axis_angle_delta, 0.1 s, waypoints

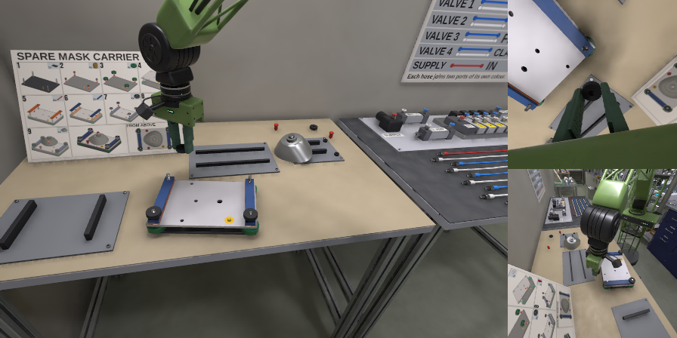R 977 107 94, 0 0 -100, 97 22 0, 29. Base. Camera 500 435 446, 49 -65 -58, -77 -64 6

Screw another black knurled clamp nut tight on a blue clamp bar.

position: -0.9 4.3 0.9; rotation: 0.00 0.01 1.00 21.2; gripper: 0.1
base: 0.0 0.0 0.0
